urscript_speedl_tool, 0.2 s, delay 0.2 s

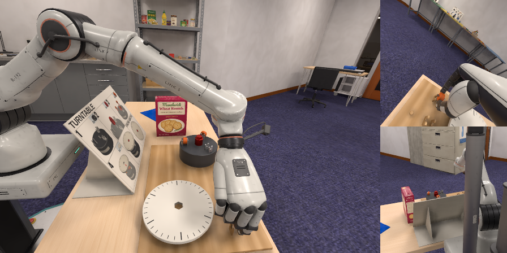R 146 413 294, 0 100 0, 13 0 -99, 10, tips 21 44 177, 22 88 178, 10 64 89, -14 60 80, -31 60 72. Base. Camera 1208, 2 45 89, 100 -5 0

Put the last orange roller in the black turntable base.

speedl(in_tool([0.001, -0.003, -0.140, 0.01, 0.01, -0.29]), a=5)
rq_move(255)
set_thumb([0.000, 0.000, 0.000])
set_index([0.000, 0.000, 0.000])
set_middle([0.000, 0.000, 0.000])
set_ring([0.000, 0.000, 0.000])
set_little([0.000, 0.000, 0.000])
set_base([0.000, 0.000, 0.00])
